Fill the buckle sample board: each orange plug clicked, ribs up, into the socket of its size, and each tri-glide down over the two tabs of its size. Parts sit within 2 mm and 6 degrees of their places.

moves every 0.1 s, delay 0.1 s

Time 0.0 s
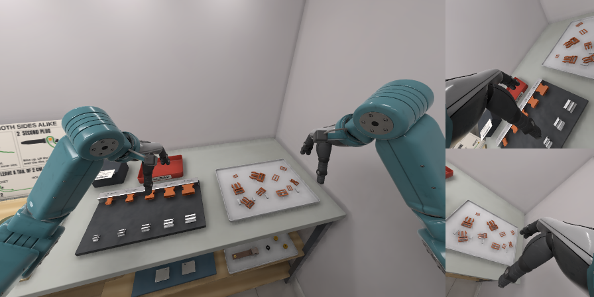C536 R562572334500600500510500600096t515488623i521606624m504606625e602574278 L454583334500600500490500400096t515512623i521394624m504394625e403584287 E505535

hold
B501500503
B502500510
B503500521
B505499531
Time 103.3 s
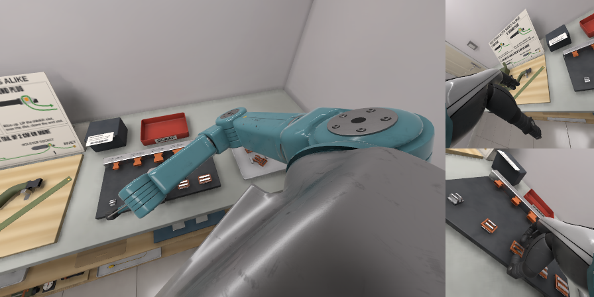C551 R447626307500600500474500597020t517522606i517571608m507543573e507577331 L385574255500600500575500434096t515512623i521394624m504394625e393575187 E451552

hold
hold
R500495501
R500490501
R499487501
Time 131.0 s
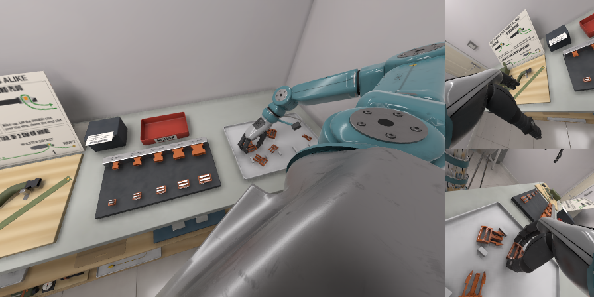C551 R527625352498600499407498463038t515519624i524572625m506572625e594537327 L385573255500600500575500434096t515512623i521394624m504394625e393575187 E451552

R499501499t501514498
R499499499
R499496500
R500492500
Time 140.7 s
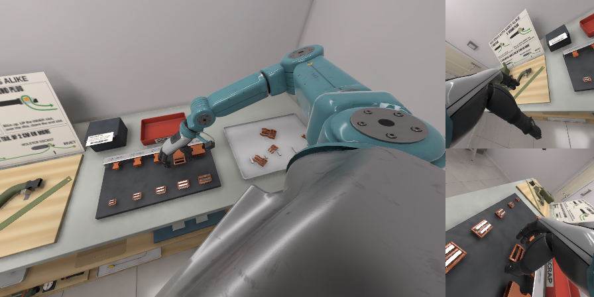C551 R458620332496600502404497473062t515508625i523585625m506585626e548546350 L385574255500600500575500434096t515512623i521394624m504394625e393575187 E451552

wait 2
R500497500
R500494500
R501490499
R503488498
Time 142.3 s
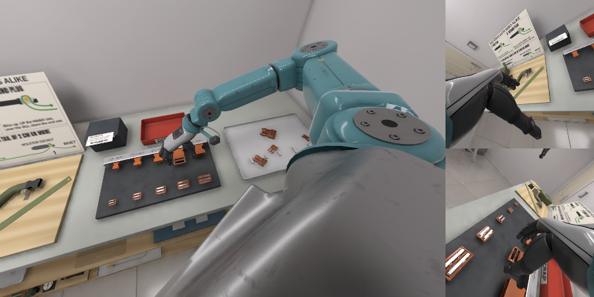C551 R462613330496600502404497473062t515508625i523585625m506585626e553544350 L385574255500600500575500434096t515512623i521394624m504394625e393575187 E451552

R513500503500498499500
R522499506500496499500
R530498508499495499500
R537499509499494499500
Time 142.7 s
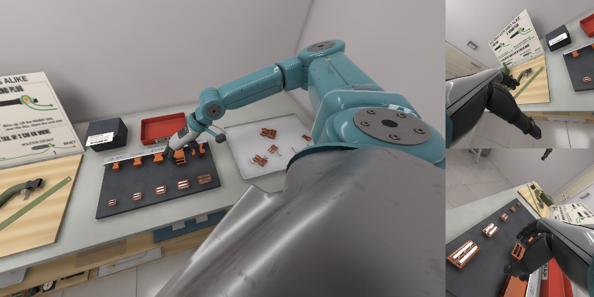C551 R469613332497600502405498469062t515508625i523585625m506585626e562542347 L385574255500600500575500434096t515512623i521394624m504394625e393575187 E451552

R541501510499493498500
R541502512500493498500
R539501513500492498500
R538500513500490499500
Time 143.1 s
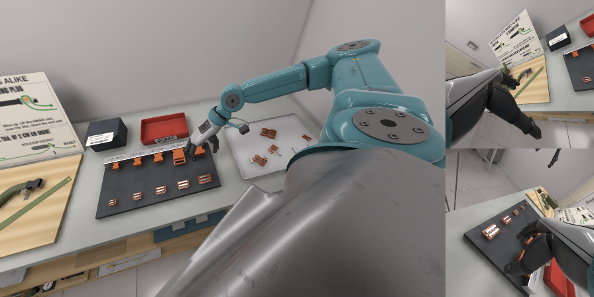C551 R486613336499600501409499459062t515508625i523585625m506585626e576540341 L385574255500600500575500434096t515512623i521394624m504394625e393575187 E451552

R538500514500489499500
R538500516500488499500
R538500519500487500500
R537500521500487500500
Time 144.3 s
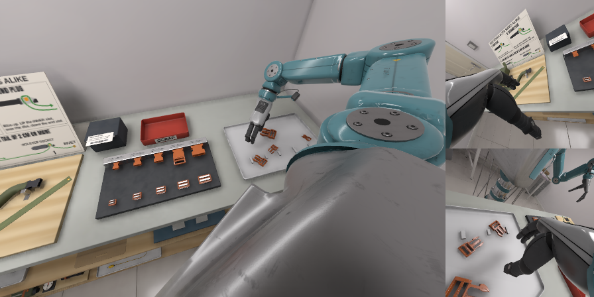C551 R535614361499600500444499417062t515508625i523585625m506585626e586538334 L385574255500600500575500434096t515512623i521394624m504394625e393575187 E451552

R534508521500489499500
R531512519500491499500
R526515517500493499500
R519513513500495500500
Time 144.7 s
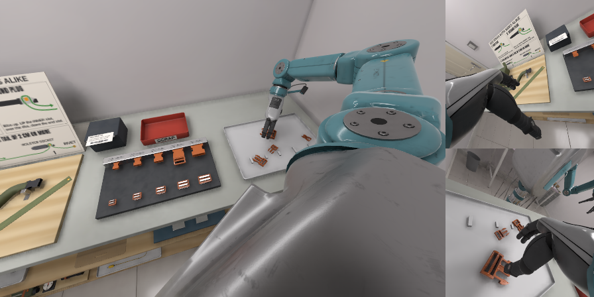C551 R549618370499600499457498410062t515508625i523585625m506585626e581540338 L385574255500600500575500434096t515512623i521394624m504394625e393575187 E451552

R513510509500497500500
R507505504
R502502501500499499500
hold
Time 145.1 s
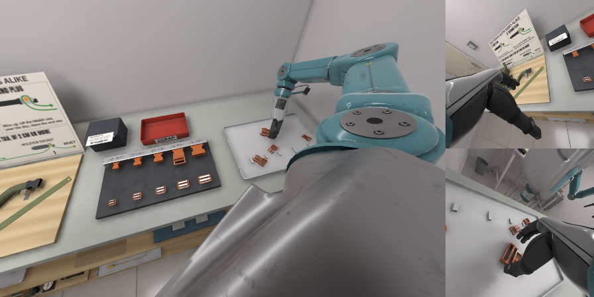C551 R554621373498600498461497408062t515508625i523585625m506585626e579542339 L385574255500600500575500434096t515512623i521394624m504394625e393575187 E451552

hold
R500501500
R500503500
R499505500
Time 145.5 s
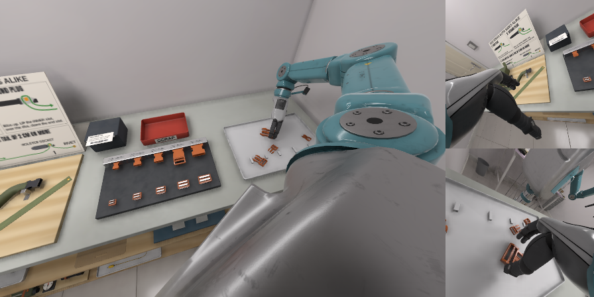C551 R554622373499600498461498408062t515508625i523585625m506585626e578542339 L385574255500600500575500434096t515512623i521394624m504394625e393575187 E451552

R499506501
R500507500
R500508500
R500506500
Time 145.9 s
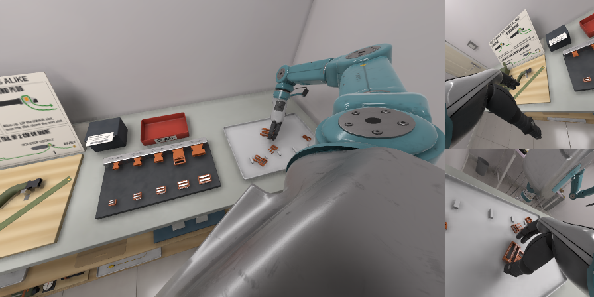C551 R554624373499600498461498408062t515508625i523585625m506585626e577543340 L385574255500600500575500434096t515512623i521394624m504394625e393575187 E451552

R500503500
hold
R500501500
hold
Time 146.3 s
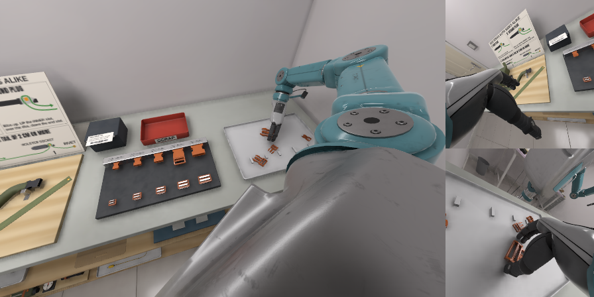C551 R554626373499600498461498408062t515508625i523585625m506585626e577544340 L385574255500600500575500434096t515512623i521394624m504394625e393575187 E451552

hold
R501501500t500502500i500497501m500497500
Rt500503500m500498500
R501502500t501512499i500493500m500494499
R500503499t501522498i500489499m500490498
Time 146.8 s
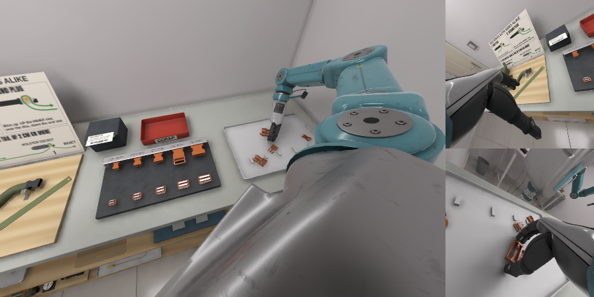C551 R554626373499600498461498408059t515509625i523583626m506583626e577544340 L385574255500600500575500434096t515512623i521394624m504394625e393575187 E451552

Rt502526496i499488498m500488497
Rt500496500i500504500m500504501
Ri500506500m500506501
Rt500492500i501506500m500506501
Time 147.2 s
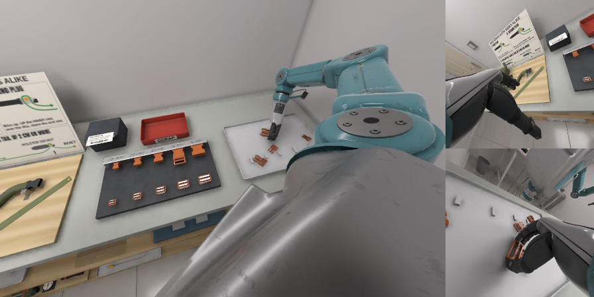C551 R554626373499600499461498408048t515516624i523579625m507580625e577544340 L385574255500600500575500434096t515512623i521394624m504394625e393575187 E451552

Rt500492500
Rt500493500i500501500m499500500
Rt500492500m500501500
Rt500492501
hold
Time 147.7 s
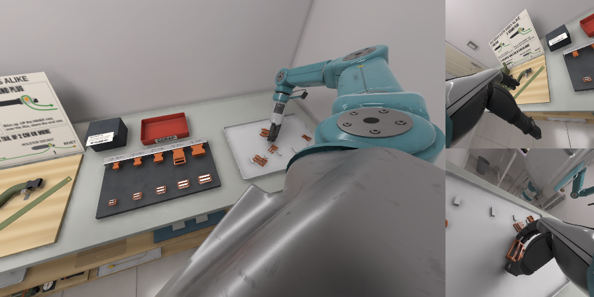C551 R554626373499600498461498408060t515509624i524584625m506584625e577543340 L385574255500600500575500434096t515512623i521394624m504394625e393575187 E451552

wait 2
Rt500498500
Rt500497499i500498500m500498500
Rt500502500i500495500m500495500
Rt500503500i500495500m500495500
Rt500505500i500495500m500495500
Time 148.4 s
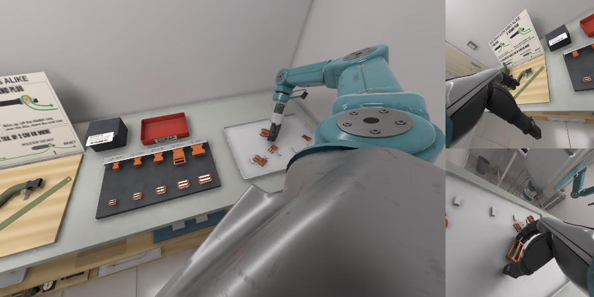C551 R554626373499600499461499408059t515506624i524580625m506581625e577543340 L385574255500600500575500434096t515512623i521394624m504394625e393575187 E451552

Ri500495500m500495500
Rt500505500i500495500m500495500
Rt500505500i500495500m500495500
Rt500506500i500495500m500495500
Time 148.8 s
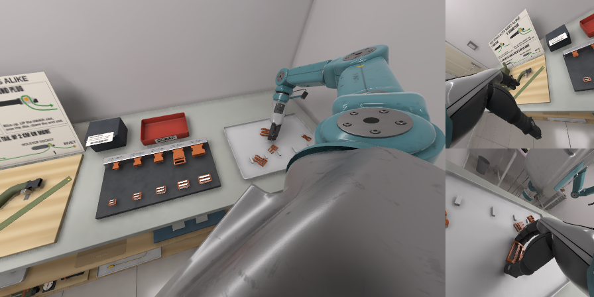C551 R554626373499600499461499408052t515508624i524574625m506575625e577543340 L385574255500600500575500434096t515512623i521394624m504394625e393575187 E451552

Ri500495500m500495500
R500502499t500506500i500495500m500495500
R500501499t500503500i500499500m500499500
R501499500t501509500i500498500m500498499
R501495500t501514499i499496499m500496498
R500491500t501516499i499494499m500493498
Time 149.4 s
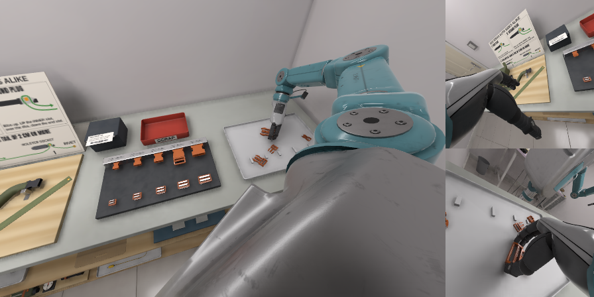C551 R554626373499600498461498408047t515510624i524571626m506572626e577543340 L385574255500600500575500434096t515512623i521394624m504394625e393575187 E451552

R499490498t501514499
R499491497t501515499i499492498m500491498
R499495498
hold
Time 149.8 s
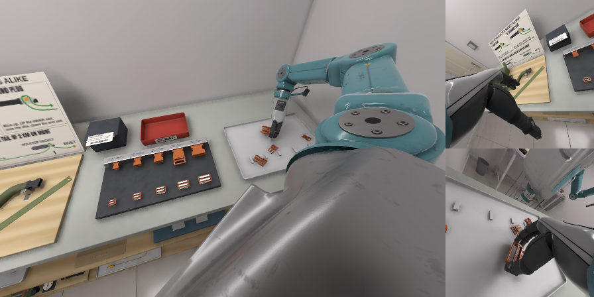C551 R554622372499600498461498408045t515511624i523571625m507572626e579542339 L385574255500600500575500434096t515512623i521394624m504394625e393575187 E451552

hold
R500500500
hold
R497497497500502500500
R492494494500503500500
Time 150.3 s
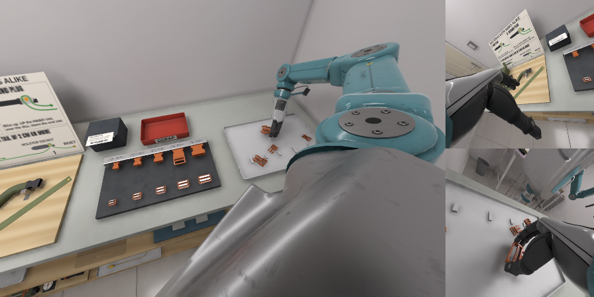C551 R554622372499600498461498408045t515510625i523570625m507571626e580541339 L385574255500600500575500434096t515512623i521394624m504394625e393575187 E451552

R485490488500505500500
R479488483500507501500
R474490478500509501500
R470494475501512501500
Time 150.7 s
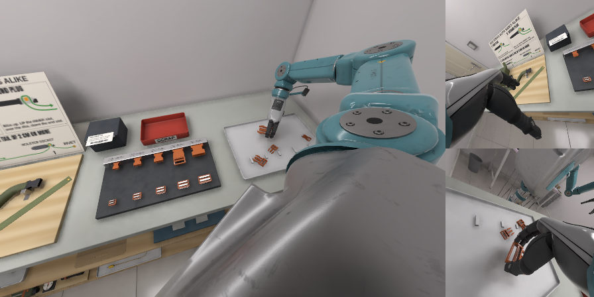C551 R546617366499600498453498412045t515510625i523570625m507571626e585538335 L385574255500600500575500434096t515512623i521394624m504394625e393575187 E451552

R469497473501515501500
R471498472500516501500
R471498472500517501500
R471499473500517501500
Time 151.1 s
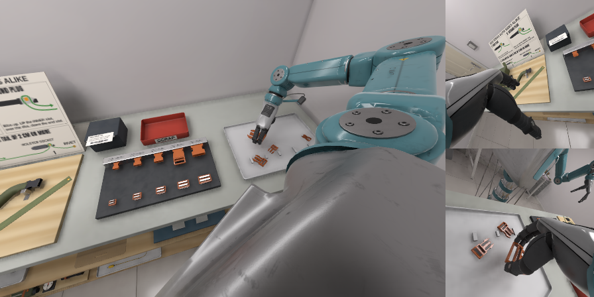C551 R533616354498600500435499424045t515510625i523570625m507571626e591535330 L385574255500600500575500434096t515512623i521394624m504394625e393575187 E451552

R470500475501517501500t500516498i500493499m499493498
R468501476501517501500
R467501477501517501500
R467501477501516501500e499503501
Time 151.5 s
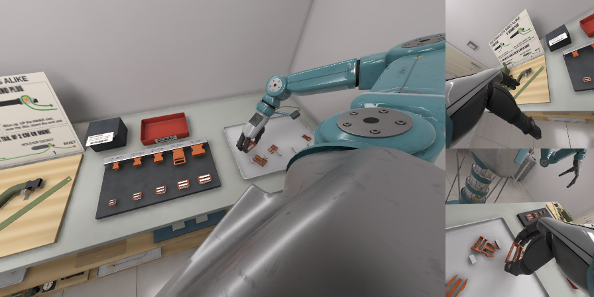C551 R520616344498600502418500443045t515511624i524570626m506571626e592534328 L385574255500600500575500434096t515512623i521394624m504394625e393575187 E451552

R466500478501515501500
R465499479500515501500
R465499481500513502500
R465501481500510501500
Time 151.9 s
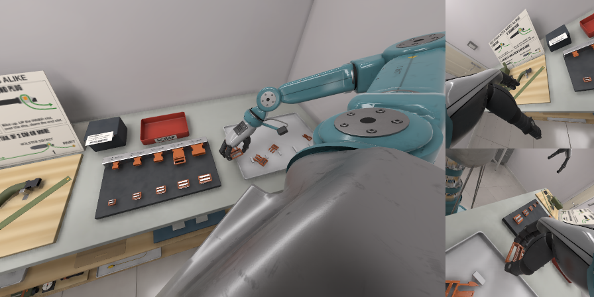C551 R507616336498600504408500462045t515511624i524570626m506571626e591536333 L388574256500600500575500434096t515512623i521394624m504394625e396576188 E451552

R463503483500509501500
R461504484500510501500
R463505487500508501500e469515519
R468507491500506501500
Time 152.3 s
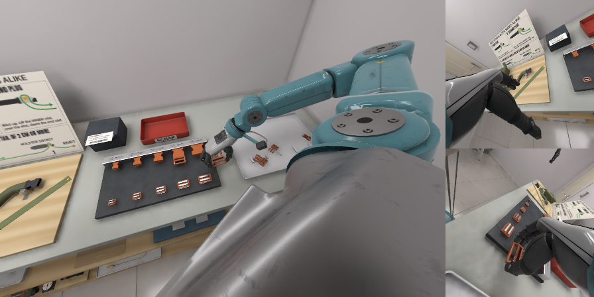C551 R489616327497600505403499475045t515511624i524570626m506571626e578542340 L385573255500600500575500434096t515512623i521394624m504394625e393574187 E451552

R475508494
R483508496
R491504499
R497501500
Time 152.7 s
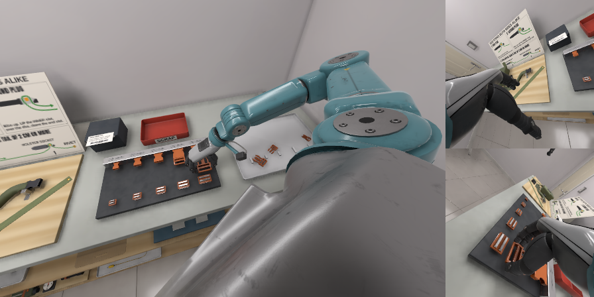C551 R479621325497600505402498479045t515511624i524570626m506571626e569548344 L385574255500600500575500434096t515512623i521394624m504394625e393575187 E451552

hold
hold
R499500501501501500500
R498500503
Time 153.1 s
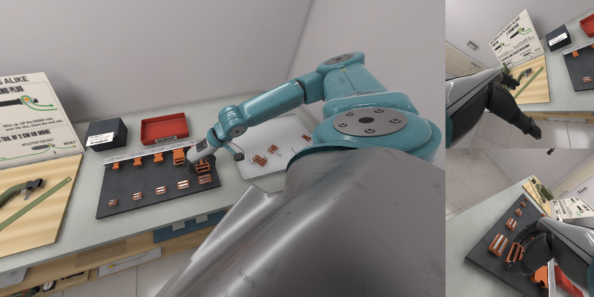C551 R478621325497600505402498480045t515511624i524570626m506571626e569548344 L385574255500600500575500434096t515512623i521394624m504394625e393575187 E451552

R497500504
R497500506
R497500506
R497500506
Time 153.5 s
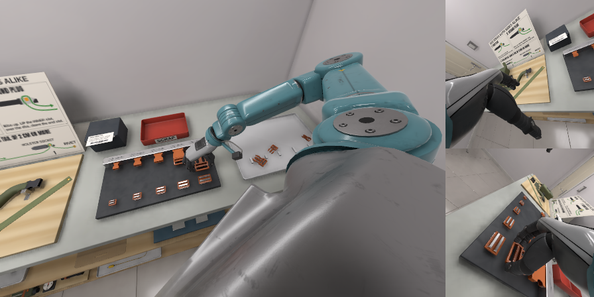C551 R477621327497600506402498480045t515511624i524570626m506571626e568548344 L385574255500600500575500434096t515512623i521394624m504394625e393575187 E451552

R498500505
R499500505
hold
hold
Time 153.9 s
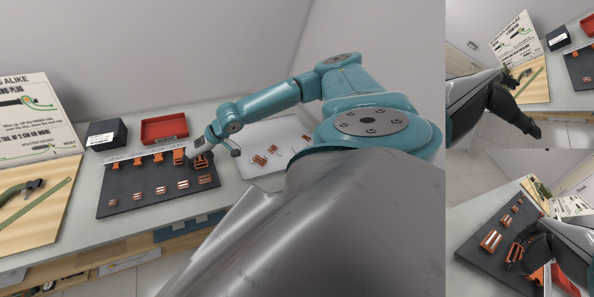C551 R477621329497600506402498480045t515511624i524570626m506571626e568548344 L385574255500600500575500434096t515512623i521394624m504394625e393575187 E451552

hold
R498500503t500522497i498490497m500490497
R497501506t500524497i498489497m500489497
R497500508m500489496
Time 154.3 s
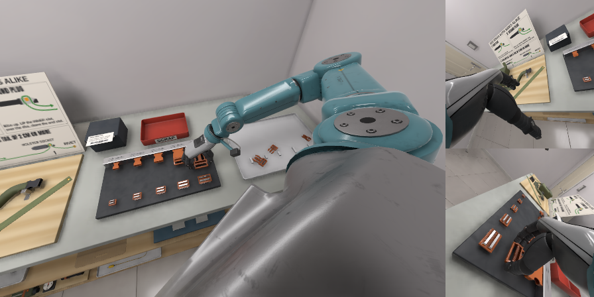C551 R476621330497600505402498480045t516511624i524570625m507571626e567548345 L385574255500600500575500434096t515512623i521394624m504394625e393575187 E451552

R496499509500500500500
R496500511t498524496
R497500512
R498500511t496524496m499491497
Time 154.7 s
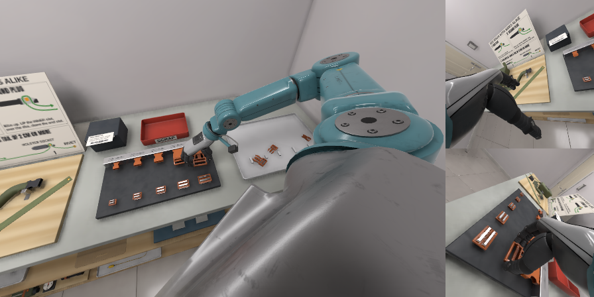C551 R475621334497600505402498480044t517511624i523570625m507570625e566548345 L385574255500600500575500434096t515512623i521394624m504394625e393575187 E451552

R498499509
R498500508
R499500507
R499500506
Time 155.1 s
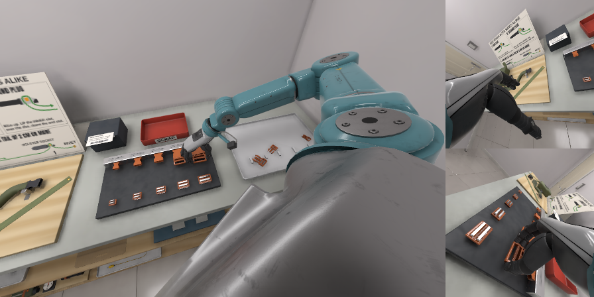C551 R474621336497600505402498480045t516511624i523570625m507571625e566548345 L385574255500600500575500434096t515512623i521394624m504394625e393575187 E451552

R499500506
R498500505
hold
hold
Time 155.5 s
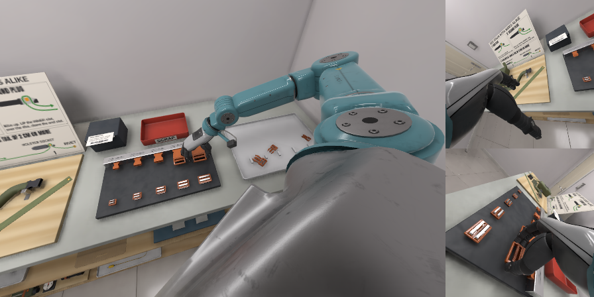C551 R474621337497600505402498480045t515511624i524570625m507571625e566548345 L385574255500600500575500434096t515512623i521394624m504394625e393575187 E451552

R499501502
R500501500
R500500498
R501500497
R501500496
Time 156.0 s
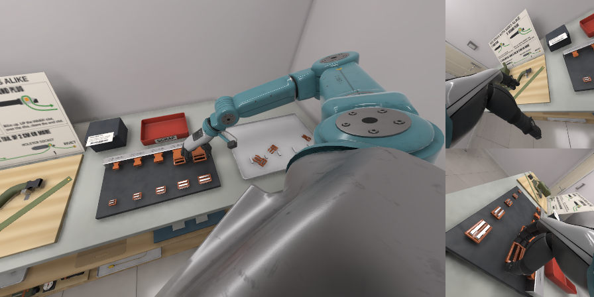C551 R475621336497600506402498480045t514511624i523570625m506571625e566548345 L385574255500600500575500434096t515512623i521394624m504394625e393575187 E451552

R501500495
hold
hold
hold
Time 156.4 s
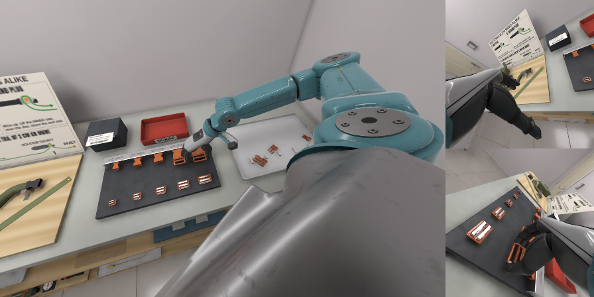C551 R475621335497600506402498480044t512511624i523570625m506571625e567548345 L385574255500600500575500434096t515512623i521394624m504394625e393575186 E451552

R501500497t502512499i500495499m500494499
R502500498t501500500i500499500m500499500
R503500499t500499500i500501500m500501500
R504501500t500498500i500501500m500501500
R503501500t500498500i500502500m500502500
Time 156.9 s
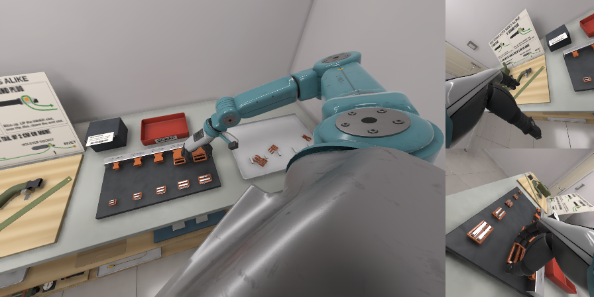C551 R476621336497600506402498480049t512510624i523573626m506574626e567548345 L385574255500600500575500434096t515512623i521394624m504394625e393575187 E451552

Rt500497500i500502500m500502499
Rt501494500i500512500m500511499
Rt502498500i500513499m500512499
Rt503501500i500510499m500509499
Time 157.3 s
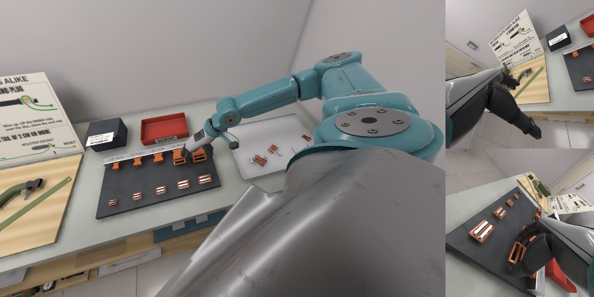C551 R476621336497600506402498480063t513505624i523583626m506583625e568548345 L385574255500600500575500434096t515512623i521394624m504394625e393575187 E451552

Rt502504500i500502500m500502500
R500499500m500498500
R500497500
R499494500
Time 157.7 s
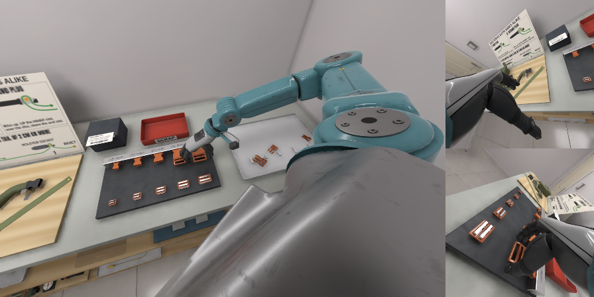C551 R476620336497600505402498480061t515509624i523585626m506585625e568547344 L385574255500600500575500434096t515512623i521394624m504394625e393575187 E451552

R500490499
R501488499
R505489498
R509492498
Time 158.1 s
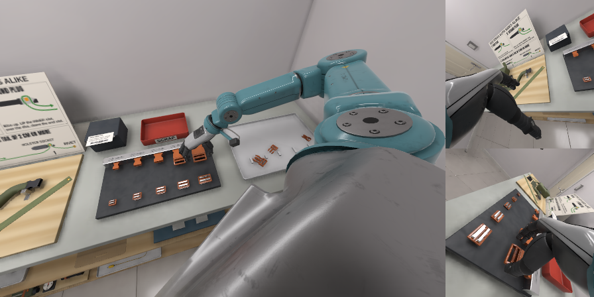C551 R477616335497600506402498480061t515509624i523585626m506584625e569546344 L385574255500600500575500434096t515512623i521394624m504394625e393575187 E451552

R509495498
R507497499
R504499499
R502500500
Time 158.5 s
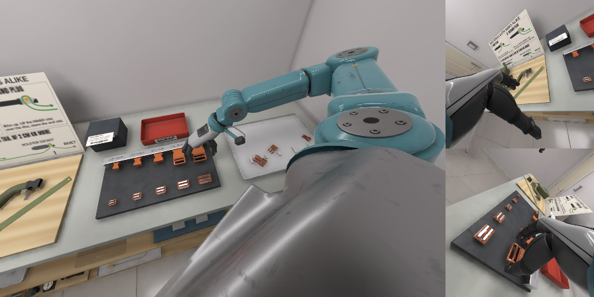C551 R480614335497600506402498480061t515509624i523585626m506584625e573544343 L385574255500600500575500434096t515512623i521394624m504394625e393575187 E451552

hold
hold
R506500500499498499500t500503500i501498500m500497500
R514500500499495499500t500505500i501496500m500495500
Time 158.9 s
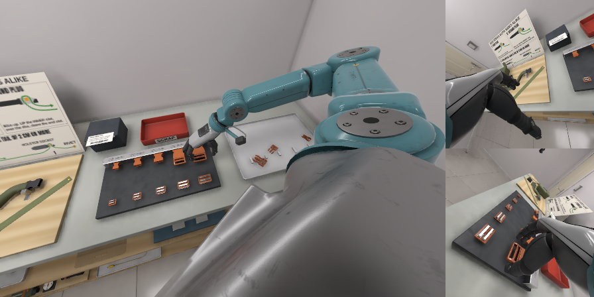C551 R481614335497600505402499479060t515509624i523584626m506584625e573544342 L385574255500600500575500434096t515512623i521394624m504394625e393575187 E451552

R523500500499492499500i500496500
R531500499498489499500t500505500i500495500m500495500
R537501500497487498500t500504500i500495500m500495500
R540502502497486498500t500504500i500495500m500495500
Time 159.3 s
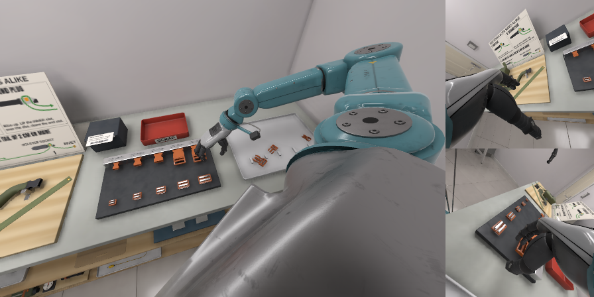C551 R494614334499600502407500464048t515515624i524579626m506578625e582540337 L385574255500600500575500434096t515512623i521394624m504394625e393575187 E451552

R542502502498485499500t500504500i500494500m500495500
R544502501499485499500t500504500i500494500m500495500
R545503500500486499500t500504500i500494500m500495500e521492481
R545504501500486500500t500504500i500494500m500495500
